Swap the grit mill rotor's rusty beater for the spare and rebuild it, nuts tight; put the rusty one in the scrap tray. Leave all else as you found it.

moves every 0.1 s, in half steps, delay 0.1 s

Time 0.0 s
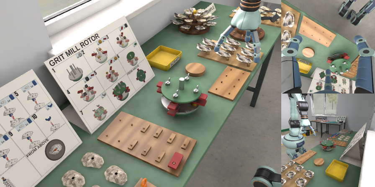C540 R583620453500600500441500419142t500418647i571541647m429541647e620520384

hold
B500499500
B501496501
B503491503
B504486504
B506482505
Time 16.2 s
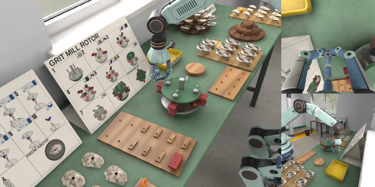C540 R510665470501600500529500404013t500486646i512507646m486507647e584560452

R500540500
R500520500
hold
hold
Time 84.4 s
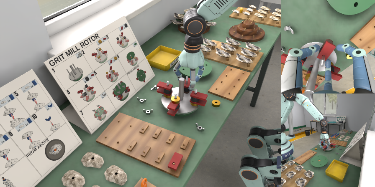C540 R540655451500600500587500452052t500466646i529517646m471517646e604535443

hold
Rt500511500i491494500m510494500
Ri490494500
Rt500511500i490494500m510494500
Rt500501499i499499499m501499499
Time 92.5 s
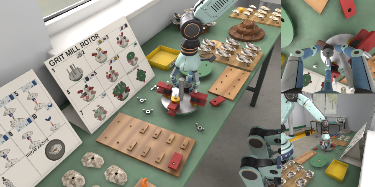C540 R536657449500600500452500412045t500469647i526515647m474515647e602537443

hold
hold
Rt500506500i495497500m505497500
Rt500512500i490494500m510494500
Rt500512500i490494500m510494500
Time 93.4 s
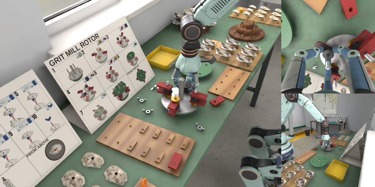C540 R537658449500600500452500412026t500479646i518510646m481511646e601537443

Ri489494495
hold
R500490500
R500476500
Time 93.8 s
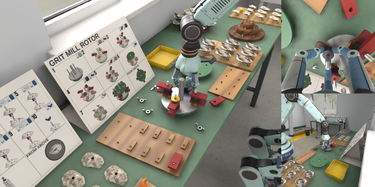C540 R537656449500600500452500412025t500479646i518510646m482511646e602537443

R500458500
R498446500
R498440500
R498438502500498500500
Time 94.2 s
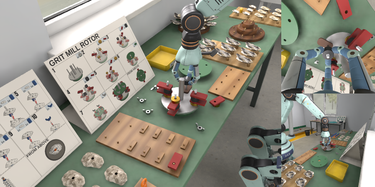C540 R536645449499600500452500412025t500479646i518510646m482511646e607533442

R493438517500486498500
R484440537500470498500
R472462563500450500500t500509496i489495495m512492494
R463488583500434500500i488495495m512491494
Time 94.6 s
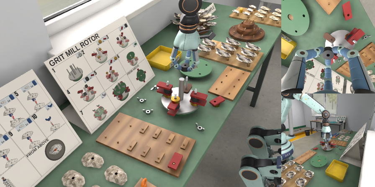C540 R532634459500600500479500402025t500479646i518510646m482511646e609532444

R463504583500434500500
R469510570500444500500
R483526541502466500500
R494546513
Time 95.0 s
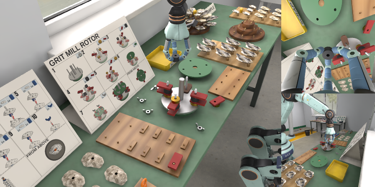C540 R527639471501600500512500401025t500479646i517510646m481510646e602538450

R500556500
R500556500500500502500
R500554500
R500554500
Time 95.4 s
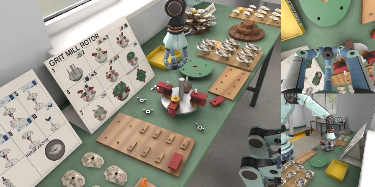C540 R527649471500600500512500401025t500479646i517510646m481510646e598542451

R500554500
R500554500
R502554500
R502554500
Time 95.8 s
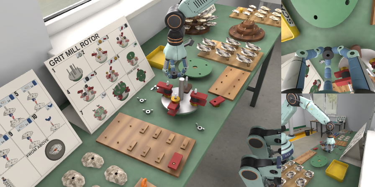C540 R527661471500600500512500401025t500479646i517510646m481510646e594547452

R500546500
R500534500
R500518500
hold
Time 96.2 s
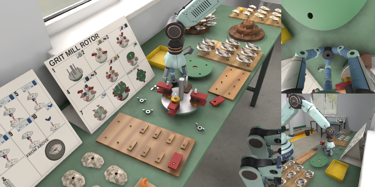C540 R527669471500600500512500401025t500479646i517510646m481510646e591551453

hold
hold
Rt500505498i494497498m507496497
Rt500501500i499500500m501500500
Rt500498500i502501500m498501500
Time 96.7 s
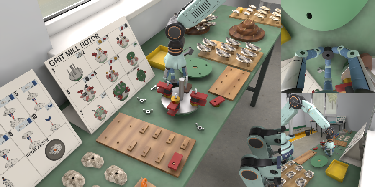C540 R527669471500600500512500401027t500479646i518510646m480511647e591551453

Rt500496500i503502500m496502500
Rt500491500i508504500m493504500
Rt500491500i508505500m493504500
Rt500494500m495503500
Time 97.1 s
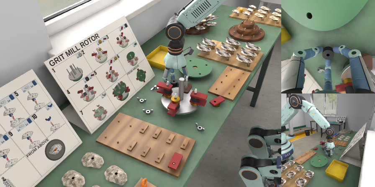C540 R527669471500600500512500401043t500470646i525514646m474515647e591551453

Ri503502500m498501500
R500488500
R500466500
R500442500
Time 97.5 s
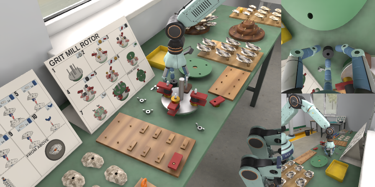C540 R527665471500600500512500401046t500469646i527515646m473515647e593549453

R500422500
R500410500
R500408500
R502414498
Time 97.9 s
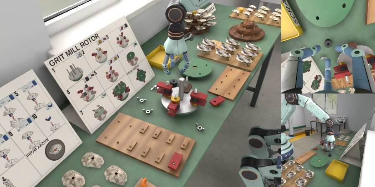C540 R527645471500600500512500401046t500469646i527515646m473515647e599541451

R503416493
R506436485
R510466476
R511488478
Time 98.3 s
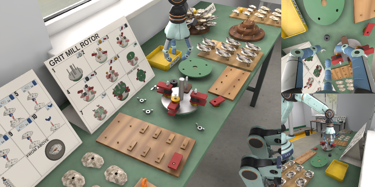C540 R528633468500600500512500401046t500469646i527515646m473515647e605535448

R506498489
hold
R500500500
hold
Rt500497501i502501501m498502501
Rt500485505i513507504m488508504
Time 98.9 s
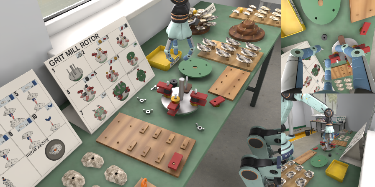C540 R529633467500600500512500401048t500468647i527516647m472516647e606535447

Rt500468505i529517504m472517504
Rt500458501i538522501m462522500
Rt500465497i533519497m467519497
Rt500478495m479512495
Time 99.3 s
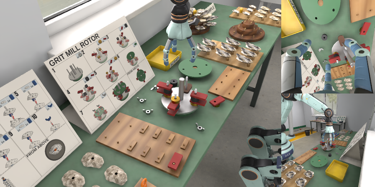C540 R529633467500600500512500401128t500428650i562536650m438536650e606535447

Rt500489497m491505497
hold
hold
Rt500501500
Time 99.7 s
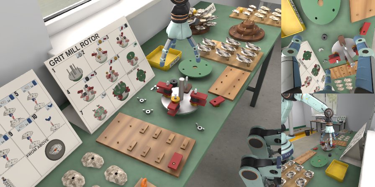C540 R529633467500600500512500401142t500417647i570541647m429541647e606535447

R503500495500506500500t500513500i491495500m510494500
R510502488500520500500
R522504476500536500500t500511499i491495499m509495499
R535504464500552500500t500507499i492496499m508495499
